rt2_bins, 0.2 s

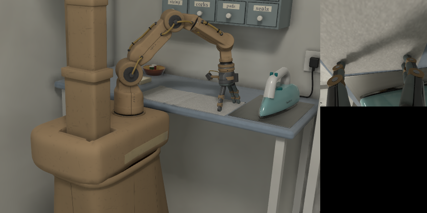R 308 -272 13, 0 -14 -99, 100 -9 1, 106, tips 0 -64 122, 10 63 123, -10 63 123. Camera -1126 -861 472, 81 50 -30, 53 -85 3

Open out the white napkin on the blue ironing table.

0 127 128 145 130 129 132 29 128 134 126 128 120 127 128 120 128
